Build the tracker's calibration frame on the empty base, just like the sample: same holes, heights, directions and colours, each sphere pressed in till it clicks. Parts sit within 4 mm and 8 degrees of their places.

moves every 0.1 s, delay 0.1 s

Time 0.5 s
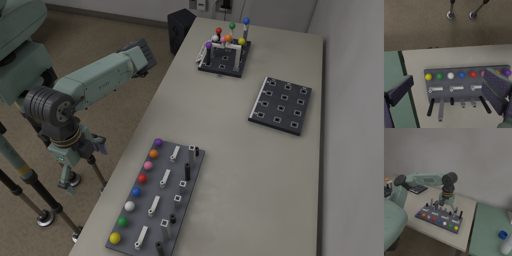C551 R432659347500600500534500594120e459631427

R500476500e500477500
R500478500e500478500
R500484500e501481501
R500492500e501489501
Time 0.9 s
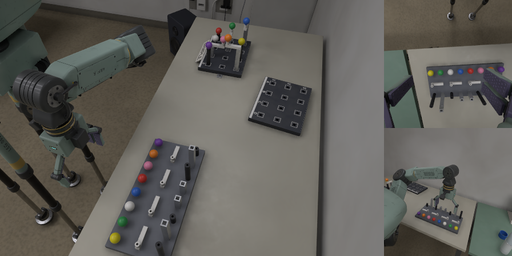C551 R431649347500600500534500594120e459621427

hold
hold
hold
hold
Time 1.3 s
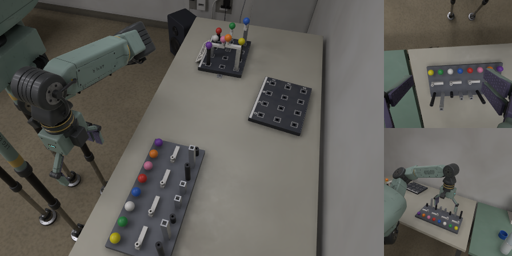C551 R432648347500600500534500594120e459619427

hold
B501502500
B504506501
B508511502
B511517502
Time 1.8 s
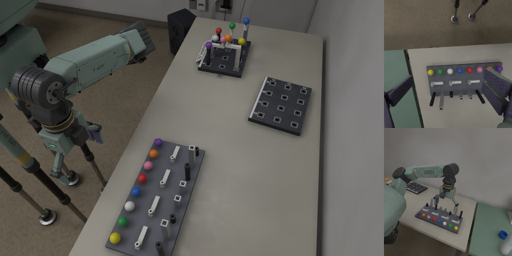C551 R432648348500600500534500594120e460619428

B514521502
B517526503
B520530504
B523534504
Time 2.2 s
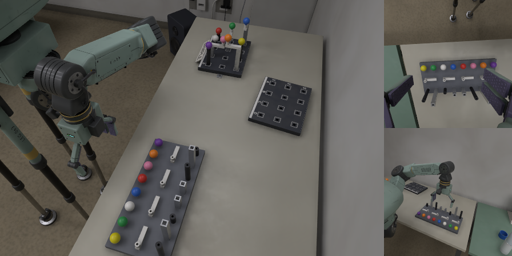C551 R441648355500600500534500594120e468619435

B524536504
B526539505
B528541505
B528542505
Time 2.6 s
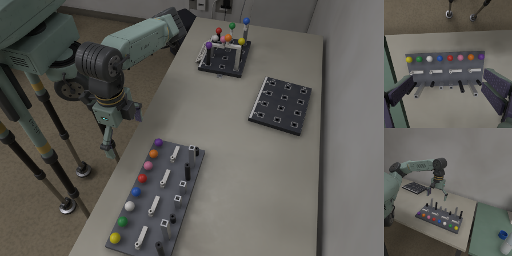C551 R457648367500600500532500595120e484619448

B529544506
B528543506
B529544505
B528542505
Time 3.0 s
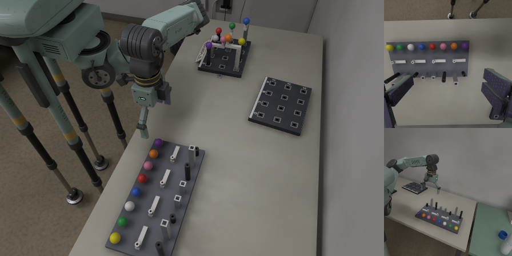C551 R477648383500600500531500595120e501619464

B527540505
B525537505
B523534504
B520530504
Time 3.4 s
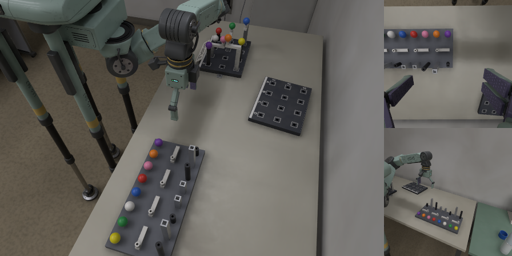C551 R495648398500600500529500596120e518619479

B518528503
B516524503
B513519503
B509514502
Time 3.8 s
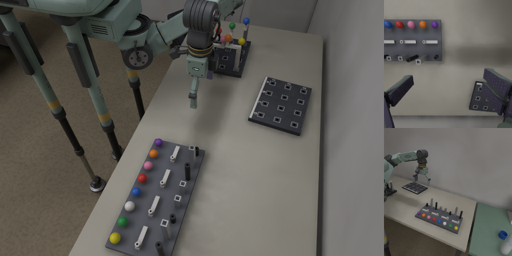C551 R507648408500600500528500596120e529619490

B506509501
hold
hold
hold
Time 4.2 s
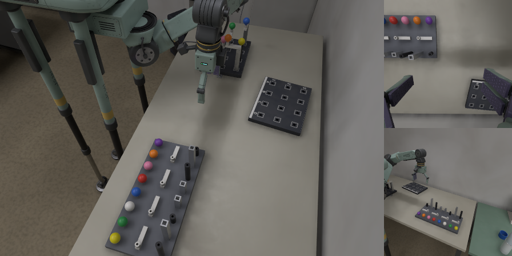C551 R511648412500600500528500596120e533619494

hold
hold
hold
hold
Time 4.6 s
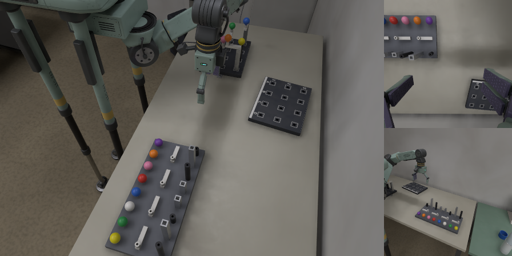C551 R511648412500600500528500596120e533619493

R500493500500499500460
R499487498500496500460
R498492495500488500460
R496502492500481500460
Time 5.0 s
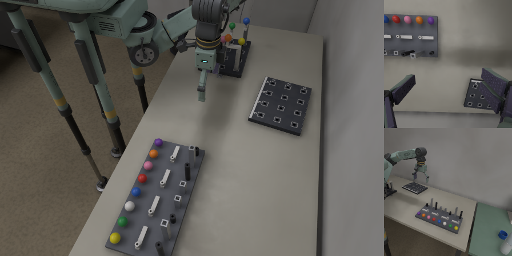C551 R510645411500600500523500597111e532617493

R496512490500475500460
R496517489500473500460e498495496
R495521488500472500460e504504492
R495522488499473500460e508510490
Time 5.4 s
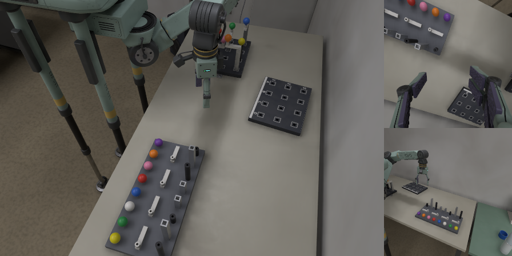C551 R509650407500600501486500599076e530612492

R496524489499473500460e508511490
R495524489500473500500e508512489
R495525489500473500500e508513488
R495526488499473500500e505508490
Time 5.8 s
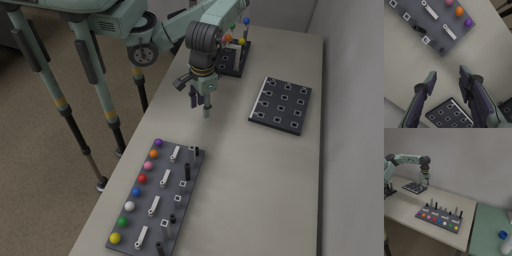C551 R506661402500600500447500585040e533617487

R496528489499472500500e506511490
R495530489500472500500e506512488
R495534489500472500500e506513488
R496536489499473500500e508519487
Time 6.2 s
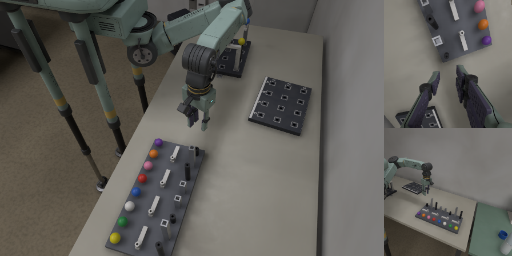C551 R504674397500600501417500556031e536622481

R496537491499478500500e508520489
R497538493500484500500e506515491
R498532496500491500500
R499523499499496500500
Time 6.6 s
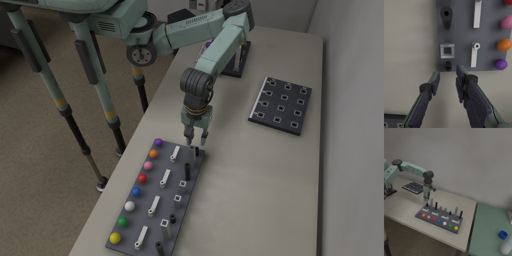C551 R503690393500600501404500530031e539629476

R500512500
hold
hold
hold
R500513500
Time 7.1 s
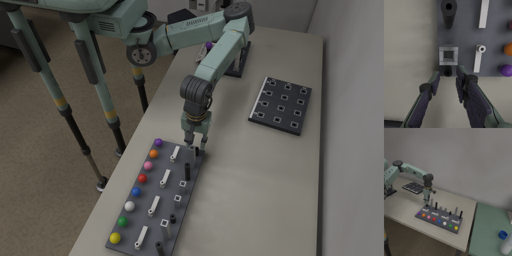C551 R503694393500600500404500528031e540631476

R500524500
R500522500
R500512500
hold
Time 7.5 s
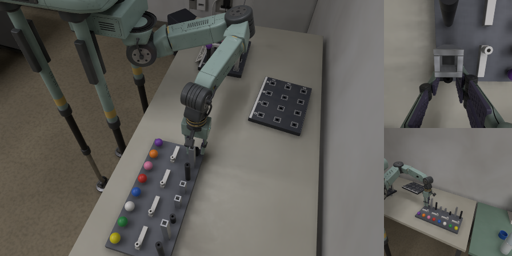C551 R503702393500600500404500528032e540634475

hold
R501500500500500500468
hold
hold
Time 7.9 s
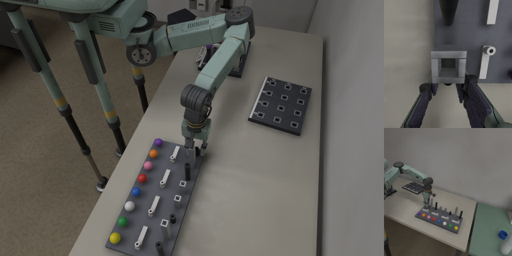C551 R503703393500600500404500528031e541635475

hold
hold
hold
hold
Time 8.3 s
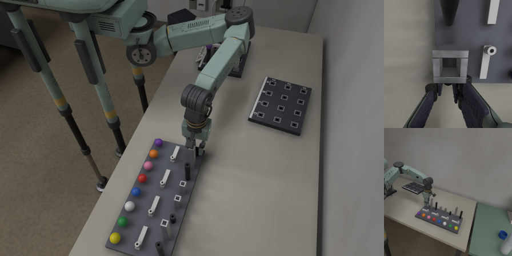C551 R503703393500600500404500528016e541635475

hold
R500498500
R500490500
R501482502
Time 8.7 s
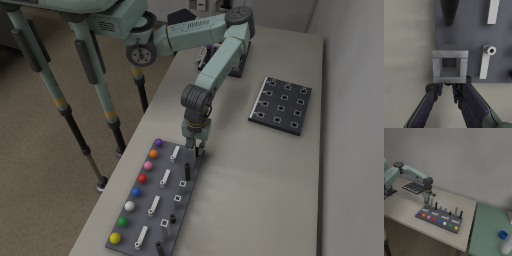C551 R503702393500600500404500528016e541635475

R508479509
R516481517500501500500
R525483528
R531486535501501500500
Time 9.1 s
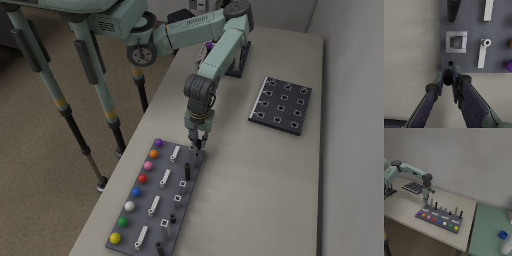C551 R507694397500600499404500529016e540631482

R536489539501502500500
R537491541
R536492542501502500500
R537493542
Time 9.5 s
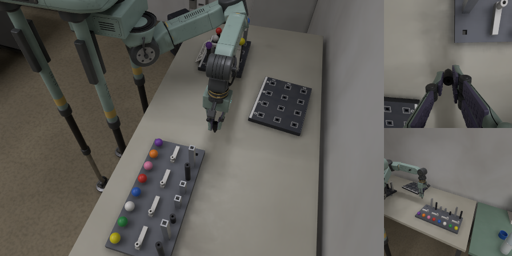C551 R521689413500600499405500531016e536633503

R538494541500502500500
R539495542e484513536
R537495541501501499500
R537495541501502499500
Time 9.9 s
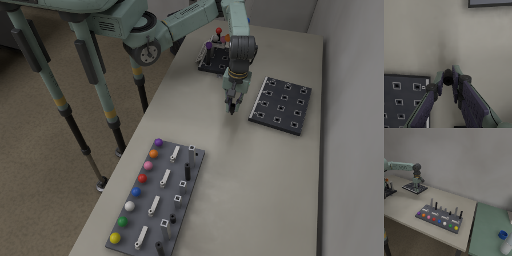C551 R538686431499600499406500533016e529637521

R538496542e480496526
R538496542501501500500e479488523
R538496542501502499500e483493518
R537497540500502499500e487501515
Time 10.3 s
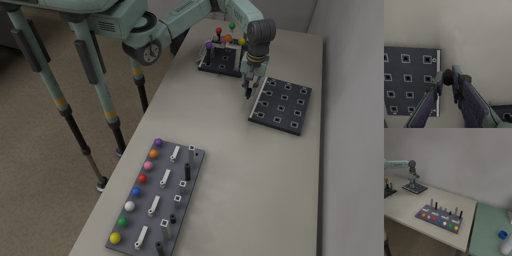C551 R554684449499600500406499535016e521637532

R538499541e490505512
R538499541501501499500
R538500542501502499500
R536503540
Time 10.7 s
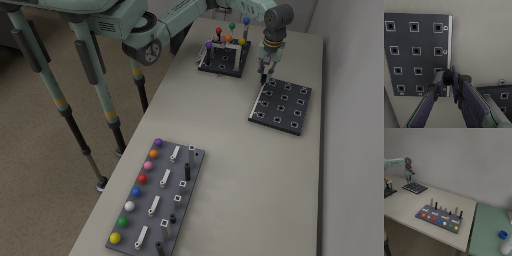C551 R571683467500600499407500537016e517638538

R532507535500501500500
R525510527
R515515516501501499500
R507518506
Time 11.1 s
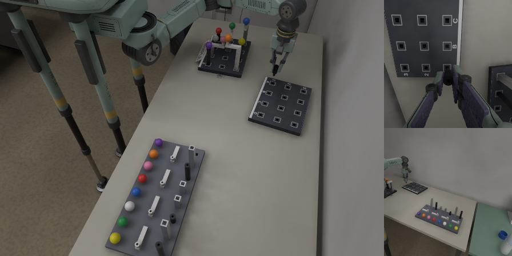C551 R583685481499600499408499539016e516641539

R502512501
hold
R500500499
hold
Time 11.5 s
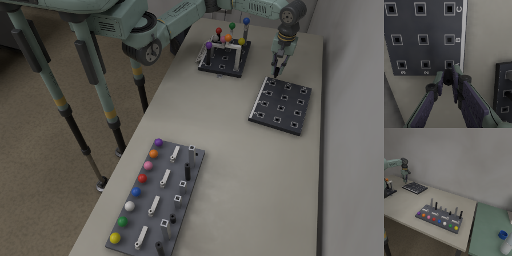C551 R586691484500600500408500540016e516643540

hold
hold
R498505500
R497509500
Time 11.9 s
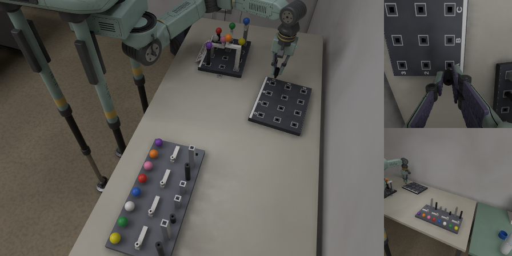C551 R586691483500600500408500540016e516643539

R497511500
R498511500
R499510500500499500500
R500509500
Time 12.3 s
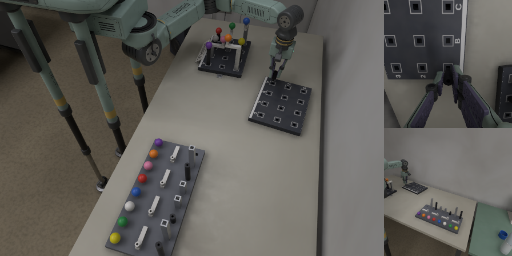C551 R585696484500600500408500540016e516645541

R500508500
R500507500
R500507500
R500508500
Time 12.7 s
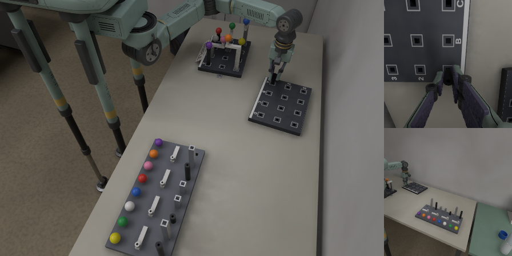C551 R585699483500600500408500539016e516647541

R500510500
R500508500
R500505500
hold
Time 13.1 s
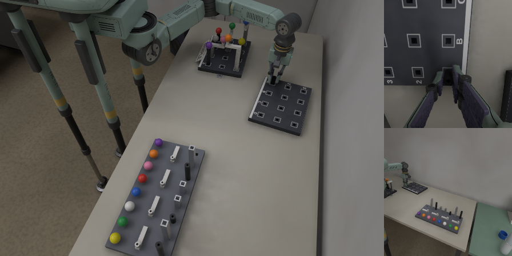C551 R585702483500600500408500539016e516649541

hold
R500502500500500500516
hold
hold
hold
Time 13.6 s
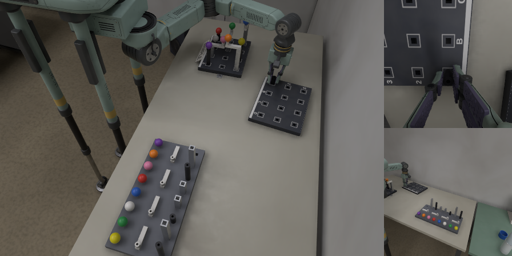C551 R585702483500600500408500539020e516649541

hold
hold
R500494500
R499485498
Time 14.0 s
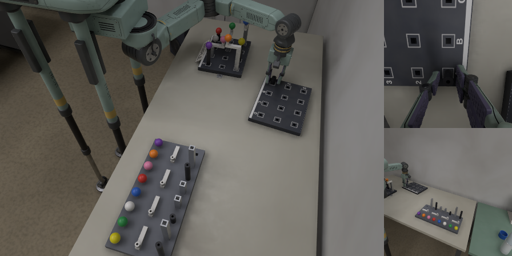C551 R585702483500600500408500539032e516649541

R494477490
R486474478
R479474467
R474478460500499501500
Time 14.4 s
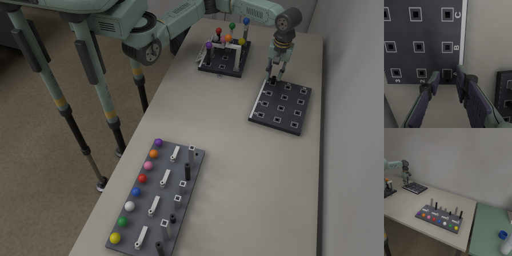C551 R582694479501600500408501539032e516645540

R472482457
R471484455499499500500
R470486454499499500500
R469488453
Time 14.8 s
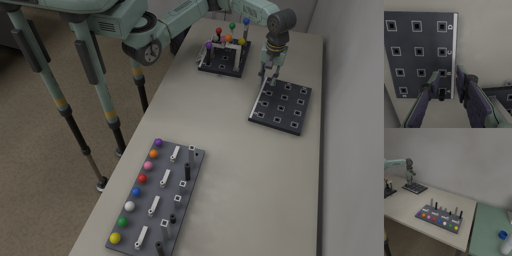C551 R570685461501600500407501538032e519639535

R470489454500499501500
R470490453
R471491454500499500500
R470492454499498500500
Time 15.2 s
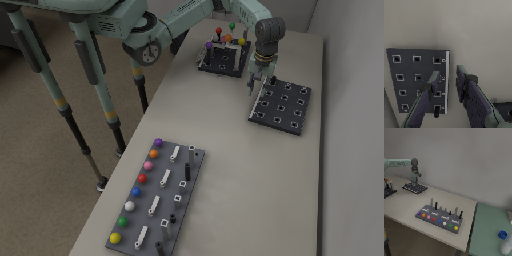C551 R556680441500600500407500536032e525633524

R469492452
R471492454
R470492452500499501500
R469493452
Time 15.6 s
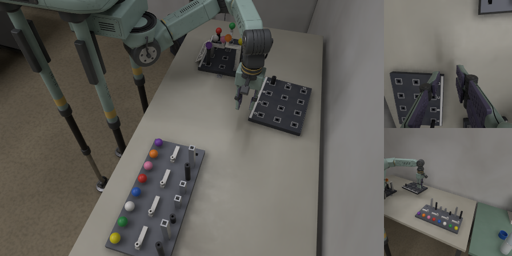C551 R543677421501600500406501535032e531627510

R469494453
R470495454499499500500
R470495453e506496453
R471496454499499500500e509509450
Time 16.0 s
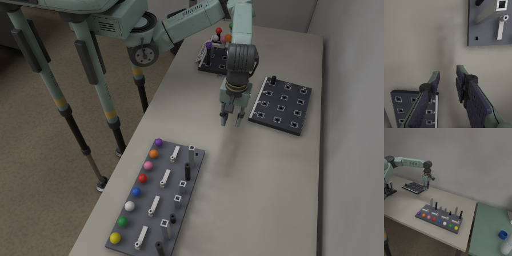C551 R530674400500600501406500533032e535622490

R470497454e506510449
R469498453499499500500
R470499453
R470500453500499500500
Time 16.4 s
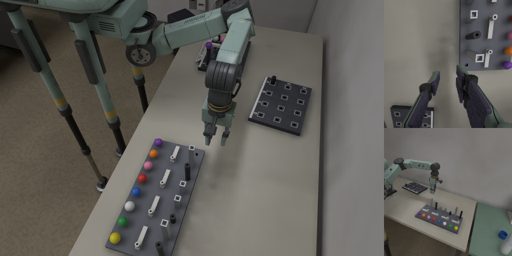C551 R516673380500600500405500532032e536623467

R470502453500498500500
R470505454
R469508453
R471511454499499500500
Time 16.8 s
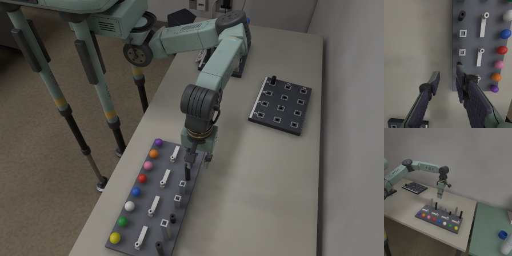C551 R505673362500600501405500530032e530622445

R472517455
R474524458
R478532465499499500500
R485538475
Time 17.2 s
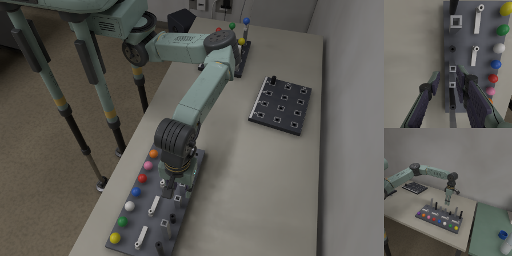C551 R490681341500600501404499529032e521627425

R492538485
R498531494
R500521499
hold
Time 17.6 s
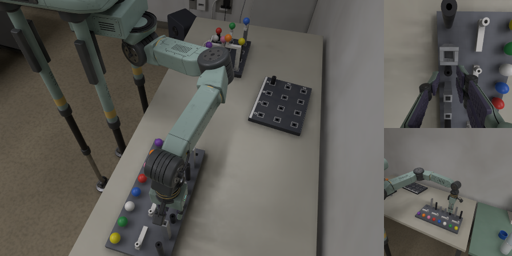C551 R485695333500600501404500528032e517634417

hold
hold
hold
R500507500
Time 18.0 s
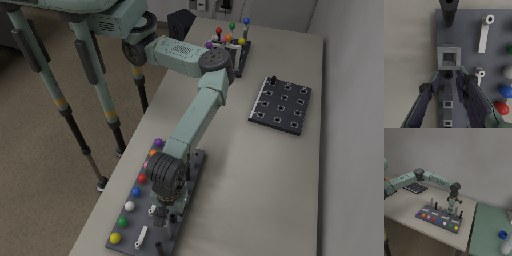C551 R485698333500600500404500528032e518635417

R500513500
R500513500
R500509500
hold
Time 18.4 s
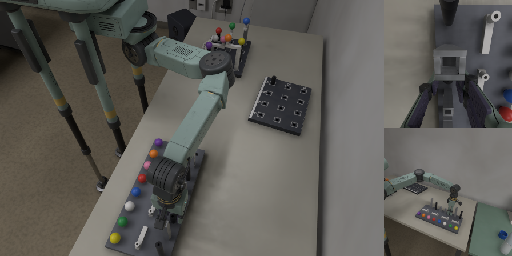C551 R485702333500600500404500528032e518637417

hold
hold
R500500500500500500468
hold
hold
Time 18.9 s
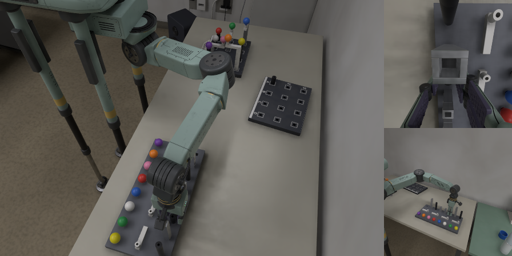C551 R485703333500600500404500528032e519638417

hold
hold
hold
hold
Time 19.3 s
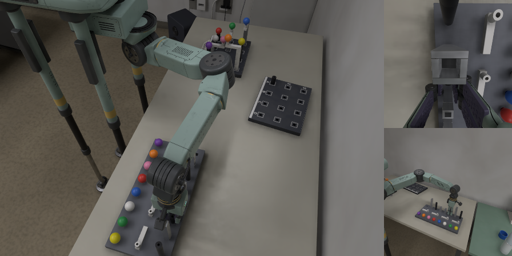C551 R485703333500600500404500528016e519638417

hold
R500495500
R500485500
R502473502
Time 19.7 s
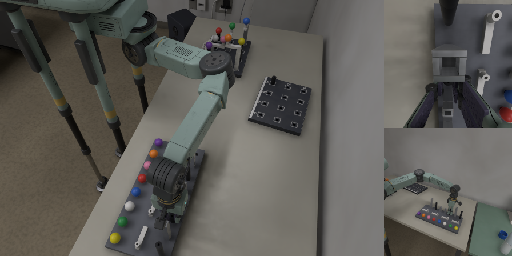C551 R485701333500600500404500528016e518637417

R504462505
R509459513
R515463523500501500500
R522472533
